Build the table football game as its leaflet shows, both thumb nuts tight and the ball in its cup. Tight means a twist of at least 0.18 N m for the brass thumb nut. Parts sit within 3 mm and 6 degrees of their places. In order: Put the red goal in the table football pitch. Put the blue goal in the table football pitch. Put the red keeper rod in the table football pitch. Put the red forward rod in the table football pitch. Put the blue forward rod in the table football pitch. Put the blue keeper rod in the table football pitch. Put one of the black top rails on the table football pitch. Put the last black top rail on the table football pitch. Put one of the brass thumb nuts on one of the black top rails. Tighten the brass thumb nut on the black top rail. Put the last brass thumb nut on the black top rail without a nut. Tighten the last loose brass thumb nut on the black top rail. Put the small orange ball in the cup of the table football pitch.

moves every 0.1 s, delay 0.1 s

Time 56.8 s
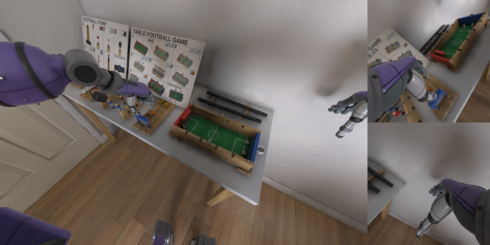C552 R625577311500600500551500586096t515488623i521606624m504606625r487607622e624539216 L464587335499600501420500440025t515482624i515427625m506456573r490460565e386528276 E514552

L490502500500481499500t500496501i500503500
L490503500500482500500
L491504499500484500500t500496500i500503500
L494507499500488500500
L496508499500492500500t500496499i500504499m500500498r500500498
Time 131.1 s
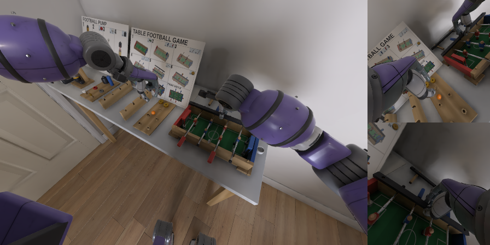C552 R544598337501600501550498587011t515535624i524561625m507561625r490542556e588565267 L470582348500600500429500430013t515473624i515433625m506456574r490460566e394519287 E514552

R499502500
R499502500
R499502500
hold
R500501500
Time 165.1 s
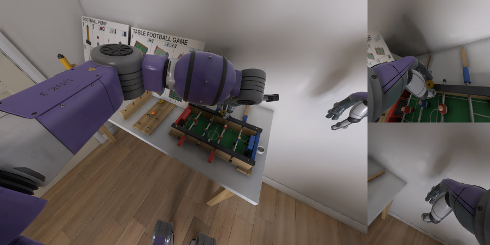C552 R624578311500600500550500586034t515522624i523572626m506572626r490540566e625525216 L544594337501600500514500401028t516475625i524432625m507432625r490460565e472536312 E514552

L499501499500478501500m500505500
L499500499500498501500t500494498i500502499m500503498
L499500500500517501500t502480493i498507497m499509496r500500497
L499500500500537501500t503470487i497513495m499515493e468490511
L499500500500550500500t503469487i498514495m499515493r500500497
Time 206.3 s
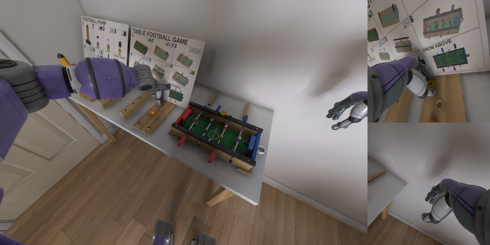C552 R624577311500600500550500586034t515522624i523572626m506572626r490540566e625525216 L471609372500600500499500400021t515473625i524434625m506439626r490460566e413539303 E514552

L501493500t501489498m500500499r500500497
L501489500t501493498i499503499
L501488500t501493498i499505499m500503499r500500497
L500489500t501492498r500500497
L500491499e500493501
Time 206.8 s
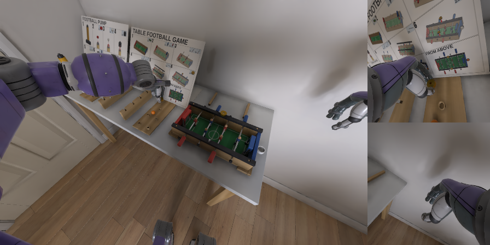C552 R624577311500600500550500586034t515522624i523572626m506572626r490540566e625525216 L472604372500600500499500400018t515469624i524434626m506438625r490460562e413537303 E514552

Lr500499497
L500498500
hold
Lr500499498
L500497500
L500486499
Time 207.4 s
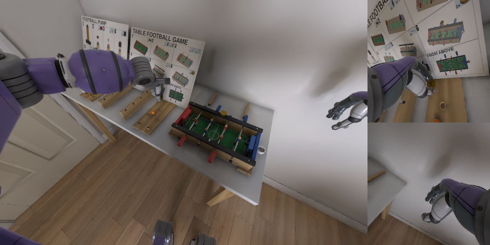C552 R624577311500600500550500586034t515522624i523572626m506572626r490540566e625525216 L472602371500600500499500400018t515469624i524434626m506438625r490459558e412535303 E514552

L501473498
L505462494500498500500
L512460486500496500500
L522471473500493500500i500506498r500499499e506486504
L531487460499491500500t501491497i499507498m500504498e513491508
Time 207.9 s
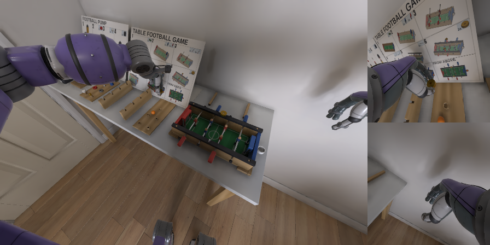C552 R624577311500600500550500586034t515522624i523572626m506572626r490540566e625525216 L474588369500600501502501400018t515469624i524434626m506438625r490458557e411530302 E514552

L534498457500490500500t501490497e519497511
L534500458500490500500t501489497i499507498e524500513
L536500456500489500500e533501516
L539500455500489500500e539502517
L538500457500490500500e544503516
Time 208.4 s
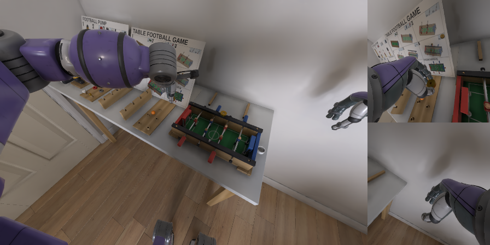C552 R624577311500600500550500586034t515522624i523572626m506572626r490540566e625525216 L491585347501600501520501402017t514469624i524435625m506439624r490457556e421528308 E514552

L538500457499490500500e548502514
L537500457499489500500e552493512
L537500456500489500500e558481508
L535502455500490500500e560476503
L533501456500490500500e561474497
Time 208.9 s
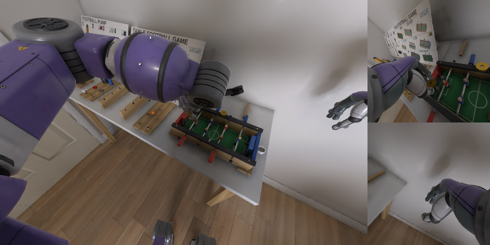C552 R624577311500600499550501586034t515522624i523572626m506572626r490540566e625525215 L510585324501600502538501408017t514468624i524435625m506439624r490457556e447525314 E514552

L530504460500490500500e557475493
L527505466500491500500e552480488
L518510477e536488490
L508513488499498500500e518497495
L502510496499499500500
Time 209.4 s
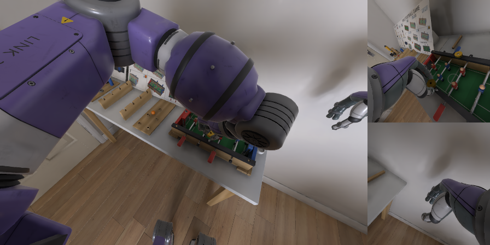C552 R624577311500600500550500586034t515522624i523572626m506572626r490540566e624525216 L524588305500600503552502415016t514468624i524435625m506439624r490457556e474515311 E514552

Lt503493498i499506498m500501500
hold
hold
L499500500
L497500500501500499500
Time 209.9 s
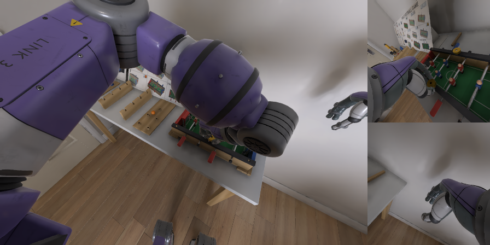C552 R624578311500600500550500586034t515522624i523572626m506572626r490540566e625525216 L525590304500600502553502415017t515469624i524435625m506439625r490457556e476516310 E514552

L496501500501501498500
L496502501501501498500
L497503500
L499504500
L501505500
